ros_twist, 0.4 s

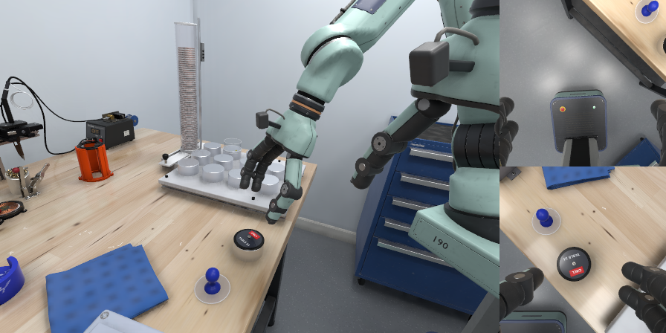R 585 -324 1007, 36 -4 -93, -5 -100 2, 90, tips 0 -58 177, 15 55 178, -15 55 178. L 528 -60 1131, 0 0 -100, 0 -100 0, 152, tips 0 92 177, 15 -91 178, -15 -91 178. Camera 793 65 1273, -37 -83 -42, -92 38 7

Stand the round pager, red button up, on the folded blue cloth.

right_twist: {linear: {x: 0.037, y: 0.025, z: -0.083}, angular: {x: 0.04, y: -0.02, z: -0.10}}
right_gripper: {position: 0.090}
right_thumb: {thumb_x: 0.000, thumb_y: 0.000, thumb_z: 0.000}
right_index: {index_x: 0.000, index_y: 0.000, index_z: 0.000}
right_middle: {middle_x: 0.000, middle_y: 0.000, middle_z: 0.000}
left_twist: {linear: {x: 0.000, y: 0.000, z: 0.000}, angular: {x: 0.00, y: 0.00, z: 0.00}}
left_gripper: {position: 0.152}
left_thumb: {thumb_x: 0.000, thumb_y: 0.000, thumb_z: 0.000}
left_index: {index_x: 0.000, index_y: 0.000, index_z: 0.000}
left_middle: {middle_x: 0.000, middle_y: 0.000, middle_z: 0.000}
